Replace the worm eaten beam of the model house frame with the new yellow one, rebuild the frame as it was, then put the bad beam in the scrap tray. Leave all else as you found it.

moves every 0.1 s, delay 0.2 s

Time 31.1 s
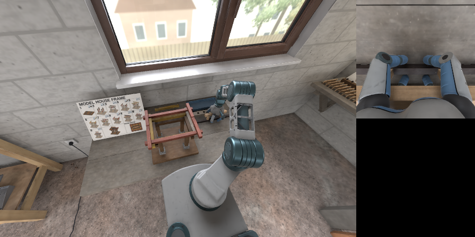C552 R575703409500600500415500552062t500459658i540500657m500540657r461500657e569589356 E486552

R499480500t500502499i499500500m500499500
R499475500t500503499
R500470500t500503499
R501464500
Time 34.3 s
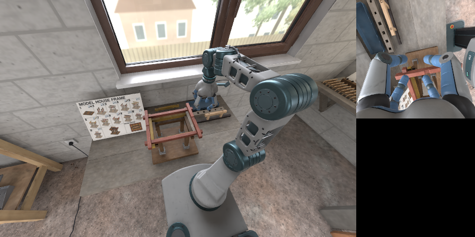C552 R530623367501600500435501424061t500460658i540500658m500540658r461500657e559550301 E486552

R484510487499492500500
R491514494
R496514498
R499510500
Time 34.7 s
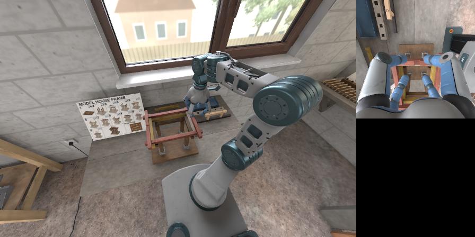C552 R522627360501600500448501415061t500460658i540500658m500540658r461500657e559550299 E486552

R499506500
hold
hold
hold
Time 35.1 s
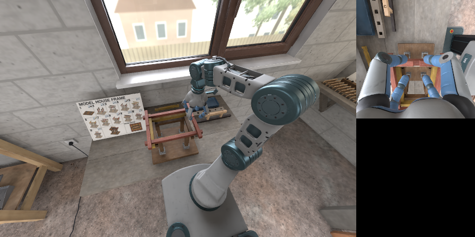C552 R521631360500600500448500415061t500460658i540500658m500540658r461500657e558550300 E486552

R499501500
R499503500
R499506499
R500508499
R500510499
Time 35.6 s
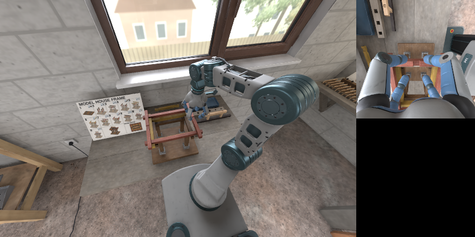C552 R520631360500600500448500415061t500460658i540500658m500540658r461500657e558550300 E486552

R500511499
R500512499
R501511499
R501510499
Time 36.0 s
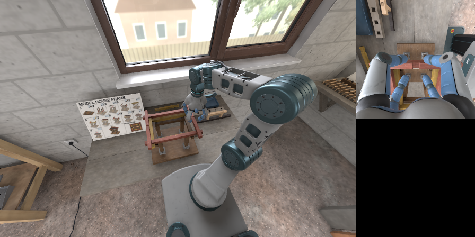C552 R520636359500600500448500415061t500460658i540500658m500540658r461500657e558550301 E486552

R500508499
R500505500
R500503500
hold
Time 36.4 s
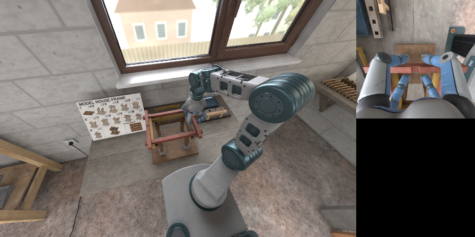C552 R521640359500600500448500415061t500460658i540500658m500540658r461500657e557550302 E486552

hold
R500500500
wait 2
Rt500506500i495500500m500495500r505500500
hold
Rt500506500i495500500m500495500r505500500
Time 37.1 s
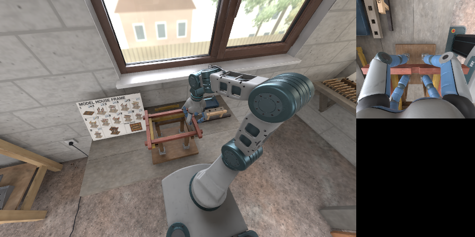C552 R521640359500600500448500415059t500461658i539500658m500539658r461500657e557550302 E486552

Rt500506500i495500500m500495500r505500500
Rt500506500i495500500m500495500r505500500
Rt500506500i495500500m500495500r505500500
Rt500506500i495500500m500495500r505500500
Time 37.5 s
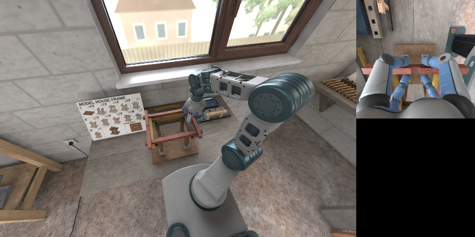C552 R521640359500600500448500415044t500469658i533500658m500532658r468500657e557550302 E486552

Rt500506500i495500500m500495500r505500500
Rt500506500i495500500m500495500r505500500
Rt500501500i495500500m500495500r505500500
Ri495500500m500495500r505500500
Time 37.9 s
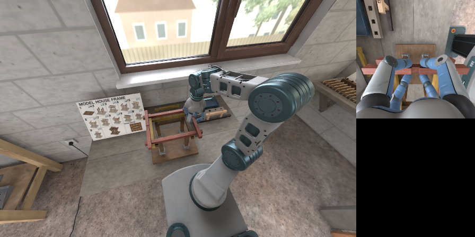C552 R521640359500600500448500415032t500476658i527500658m500527658r474500657e557550302 E486552

Ri495500500m500500499r500500499
Rt500504499i498500499m500497499r503500499
Rt500507497i493500497m500493497r507500497
Rt500510496i489500494m500488495r512500495
Ri488500494m500487494r513500494
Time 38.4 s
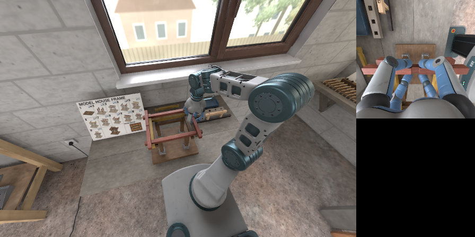C552 R521640359500600500448500415029t500477658i524500658m500525658r475500657e557550302 E486552

hold
Rm500488495r512500495
R500499500
R500497500
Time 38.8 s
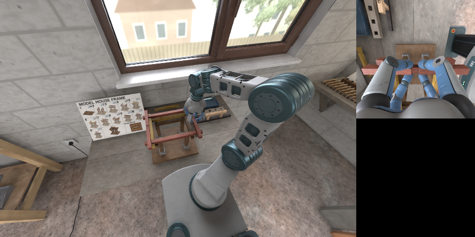C552 R521640359500600500448500415026t500478657i522500657m500523657r477500657e557550302 E486552

R500495500
R500494499
R500492499
R500490499
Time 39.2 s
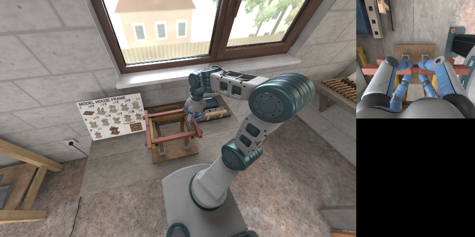C552 R521639359500600500448500415026t500478657i522500657m500523657r477500657e558550301 E486552

R500490500
R500490501
R500491501
R500493501
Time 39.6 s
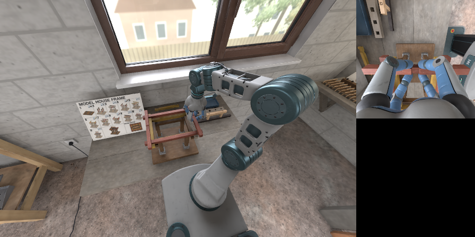C552 R521635359500600500448500415026t500478657i522500657m500523657r477500657e558550300 E486552

hold
hold
hold
R502500501
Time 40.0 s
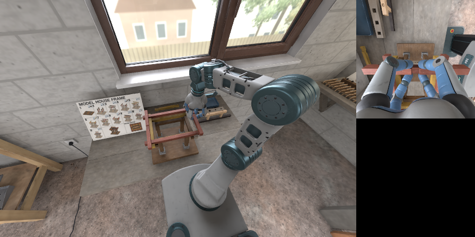C552 R521633359500600500448500415026t500478657i522500657m500523657r477500657e558550300 E486552

R505500502
R508500504500502500500
R512499506500504500500
R516499508500508500500
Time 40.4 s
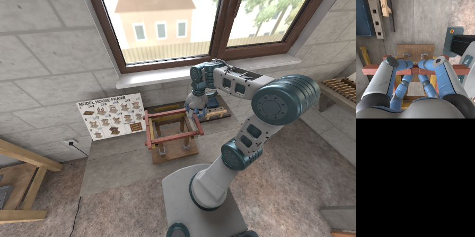C552 R523633360500600500447500415026t500478657i522500657m500523657r477500657e559550300 E486552

R519499510500512500500
R522499512500515500500e505502502
R525498513500516500500
R527498512500517500500
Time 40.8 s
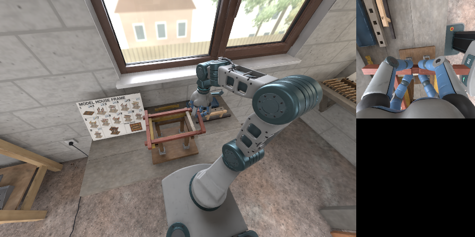C552 R531633364500600500434500425026t500478657i522500657m500523657r477500657e560550300 E486552

R526498513501517500500
R525500513501517500500
R526501512500517500500
R527501512500517499500
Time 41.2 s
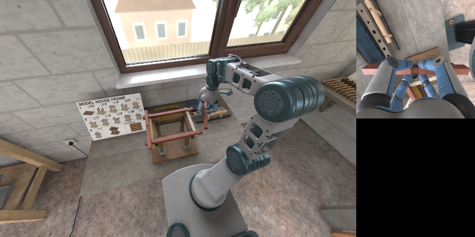C552 R542632369500600500417500443026t500478657i522500657m500523657r477500657e562551302 E486552

R527500512500517499500m499488495
R526499512500518500500m499488495
R526499513500518500500m499488495
R526500514501517500500m499488495
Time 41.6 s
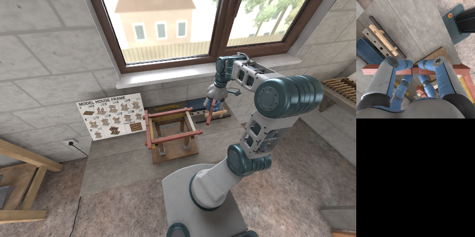C552 R553632374500600500406500466026t500478657i522500657m500523657r477500657e563552305 E486552

R526501514501517499500m498488495
R526503513500517499500m498488495
R525505513500517500500m498488495
R524509511500517500500m498488495
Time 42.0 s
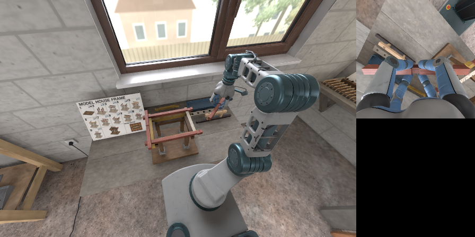C552 R564633380500600500400500491026t500478657i522500657m500523657r477500657e565553310 E486552

R523512510501517500500m498488495e509507511
R521515510501517499500m498488495
R519519510500517499500m498488495
R516523509500517500500m498488495
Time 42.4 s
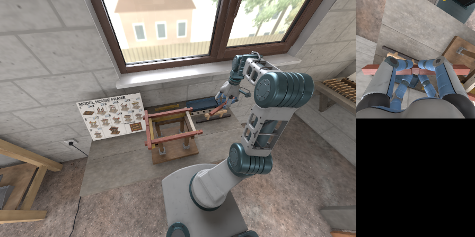C552 R574637385500600500401500517026t500478657i522500657m500523657r477500657e568555315 E486552

R513526507500517500500m498488495
R509527504501517500500m498488495
R505528503501516500500m498488496
R502529502500512500500m498489496
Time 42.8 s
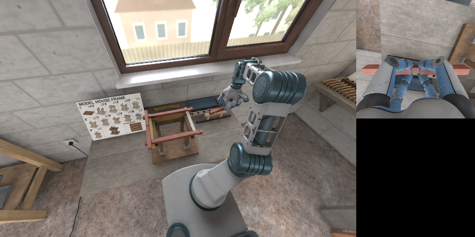C552 R580648388500600500409500541026t500478657i522500657m500523657r477500657e570558321 E486552

R501528501500507499500m498488495
R500527500501503499500m498488495
R500526499501501500500m498488495
R501527499m498488495
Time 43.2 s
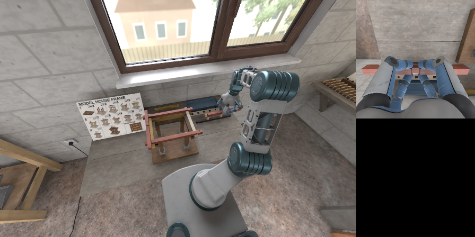C552 R580660388500600500414500552026t500478657i522500657m500523657r477500657e571561326 E486552

R501528499500500500500m498488495
R500529499m498488495
R500529500m498488495
R500530500i490500496m498488495
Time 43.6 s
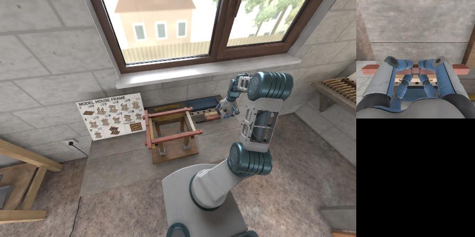C552 R581673388500600500415500552026t500478657i522500657m500523657r477500657e572565331 E486552

R500529499m498488495e504515511
R499527499m498488495
R500525499m498488495
R499523501m498488494
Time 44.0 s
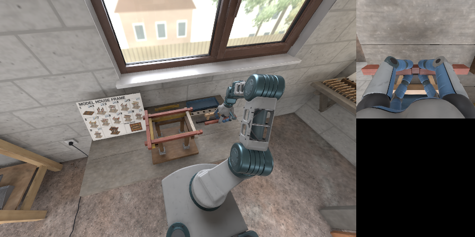C552 R581685388500600500415500552026t500478657i522500657m500523657r477500657e573571336 E486552

R500520501m498488494
R501517500m498488494
R501516500m498488495
R500515500m498488495
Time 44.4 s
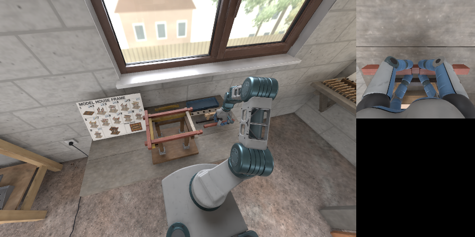C552 R581694388500600500415500552026t500478657i522500657m500523657r477500657e574576340 E486552

R500513500m498488495
R500511500m498488495
R500510500m498488495
R500507500m498488495
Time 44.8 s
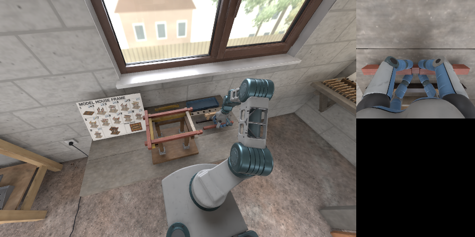C552 R581700388500600500415500552026t500478657i522500657m500523657r477500657e574579343 E486552

R500505500m498488495
R500504499m498488495
Rm498488495
Rm498488495
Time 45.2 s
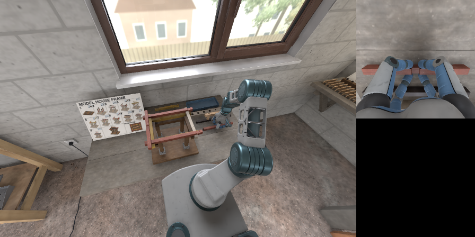C552 R581703388500600500415500552026t500478657i522500657m500523657r477500657e574580344 E486552

Rm498488495
Rm498488495
Rm498488495
Rm498488495
R500502500t500504499i495500498m499494498r506500498
Rt500499500i499500500m500499500r501500500
Rt500498500i502500500m500502500r498500500
Rt500496500i504500500m500504500r496500500
Rt500489500i511500500m500511500r489500500
Rt500482499i518500499m500518499r482500499
Rt500487500i514500500m500513500r487500500
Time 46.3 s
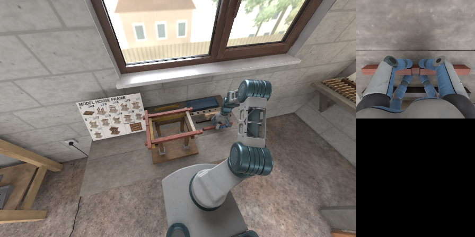C552 R581703388500600500415500552033t500474658i526500657m500526657r474500657e574581345 E486552

Rt500494500i507500500m500506500r494500500
hold
hold
hold
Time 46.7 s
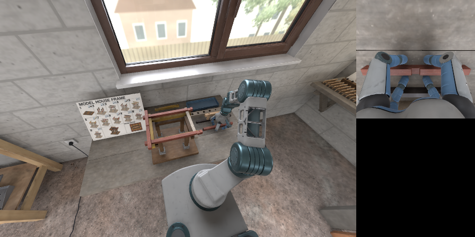C552 R581703388500600500415500552061t500460657i540500657m500540657r460500657e574581345 E486552

hold
R500496499
R500491499
R500484499
R501478500
R501470499
R500463498
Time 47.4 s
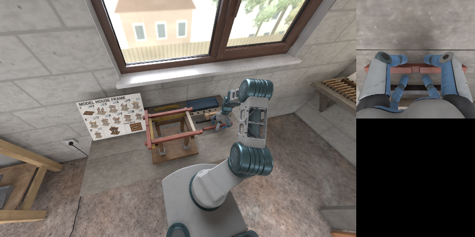C552 R581698388500600500415500552061t500460657i540500657m500540657r460500657e574577341 E486552

R498457499
R496454499
R493454497
R489454495499499500500
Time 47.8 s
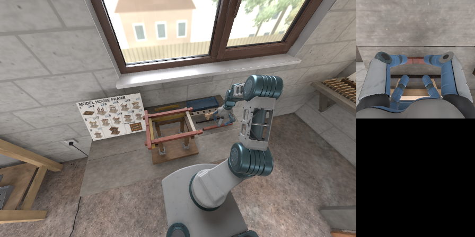C552 R581682387500600501415500552061t500460657i540500657m500540657r460500657e572567333 E486552

R485455493499495500500e493484474
R482455491499490500500
R482455490499486501500
R481455490499483501500
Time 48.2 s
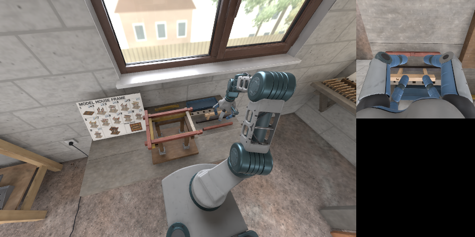C552 R576662385501600501412500548061t500460657i540500657m500540657r460500657e569559321 E486552

R479457490499482500500
R476458489500482500500
R473461487499482500500
R471465486499482500500
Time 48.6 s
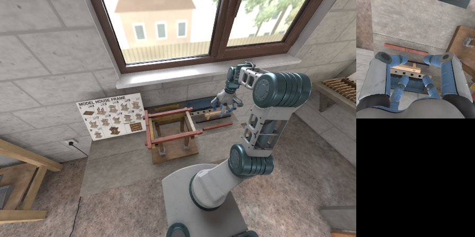C552 R567644380500600501403500526061t500460657i540500657m500540657r460500657e566554311 E486552

R466472486499483500500
R459480487499483500500
R455489487499482500500
R453496486499482501500
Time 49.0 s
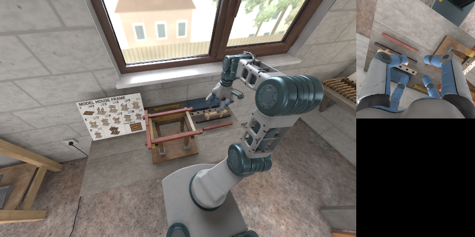C552 R554630375501600501400501501061t500460657i540500657m500540657r460500657e562551304 E486552

R453499484500483501500
R453500483500483500500
R452499484500482500500
R452499486499482501500
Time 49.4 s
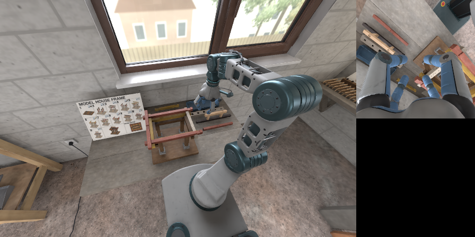C552 R534628368500600501403501475061t500460657i540500657m500540657r460500657e559550301 E486552

R453500486499483501500
R453501485499483500500
R453500484500483500500
R454499484500483501500
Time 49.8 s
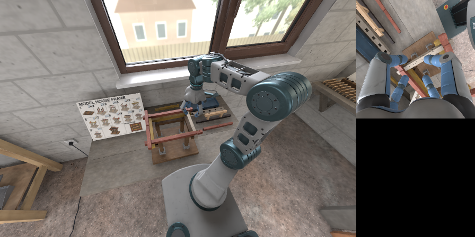C552 R514628362500600500413501451061t500460657i540500657m500540657r460500657e554550304 E486552

R455501485500483501500
R455503486500483501500
R454502486500482500500
R455500486499483500500
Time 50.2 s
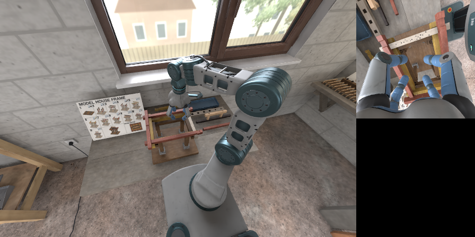C552 R494628356500600501428501431061t500460657i540500657m500540657r460500657e546550309 E486552

R456499486500486501500
R458500486500490501500
R461500486500494500500
R464501488e475507507
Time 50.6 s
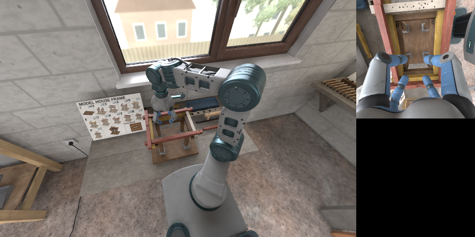C552 R476628350500600500445500416061t500460657i540500657m500540657r460500657e535551313 E486552

R468503490
R474506492
R480512494
R486518496
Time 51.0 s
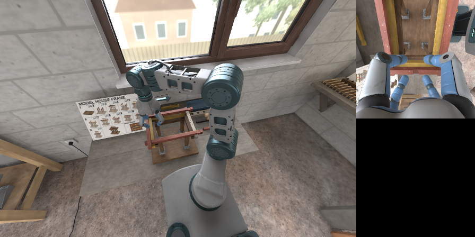C552 R461628345501600500448501415061t500460657i540500657m500540657r460500657e524553316 E486552

R493518498
R497516499500500501500
R500513500
R501511500
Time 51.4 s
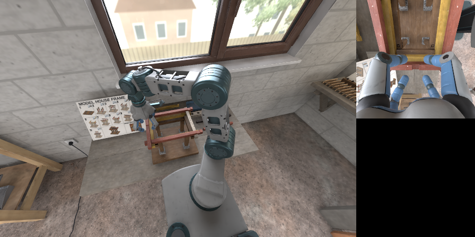C552 R456635343501600500448501415061t500460657i540500657m500540657r460500657e521554317 E486552

R500508500
R500504500
R500501500
hold
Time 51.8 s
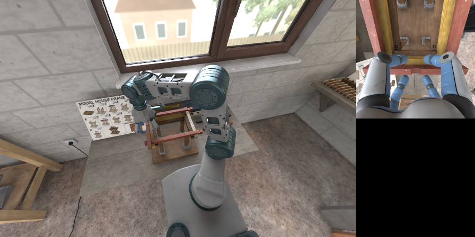C552 R456640343500600500448500415061t500460657i540500657m500540657r460500657e520555317 E486552

R500500500
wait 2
Rt500505500i496500500m500495500r504500500
hold
Rt500505500i496500500m500495500r504500500
Rt500505500i496500500m500495500r504500500
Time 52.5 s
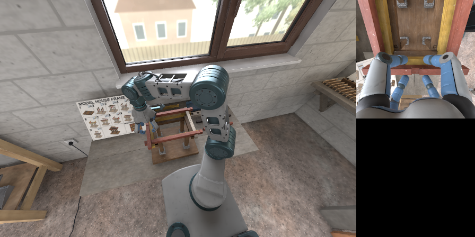C552 R456640343500600500448500415054t500463657i538500657m500536657r463500657e520555317 E486552

Rt500505500i496500500m500495500r504500500
Rt500505500i496500500m500495500r504500500
Rt500505500i496500500m500495500r504500500
Rt500505500i496500500m500495500r504500500
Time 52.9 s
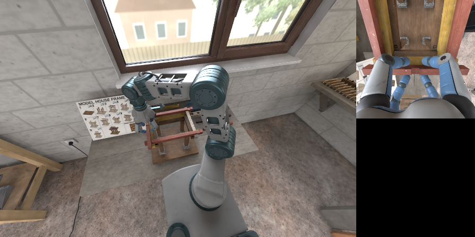C552 R456640343500600500448500415043t500469657i533500657m500531657r467500657e520555317 E486552

Rt500505500i496500500m500495500r504500500
Rt500505500i496500500m500495500r504500500
Rt500505500i496500500m500501500r504500500
Rt500505500i496500500m500501500r504500500
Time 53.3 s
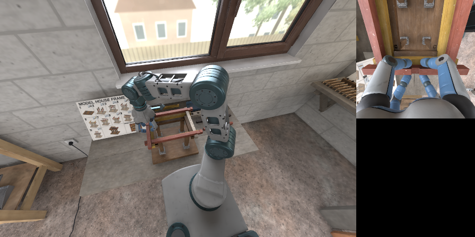C552 R456640343500600500448500415032t500476657i528500657m500526658r472500657e520555317 E486552

Rt500500499i496500500r504500500
Rt500499499i496500500r499500500
Rt500499500i496500501
Ri496500500
Rt500501500i498500499m500497499r503500499
